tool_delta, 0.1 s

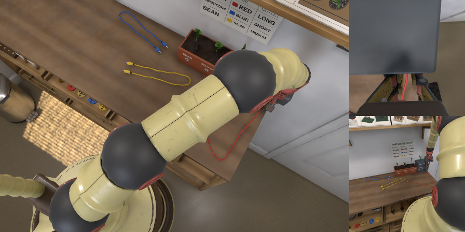R 400 926 382, 1 100 3, 86 0 -51, 12. Base. Camera 986, 3 94 34, 100 -4 0

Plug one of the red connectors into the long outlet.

R503501498500501500488
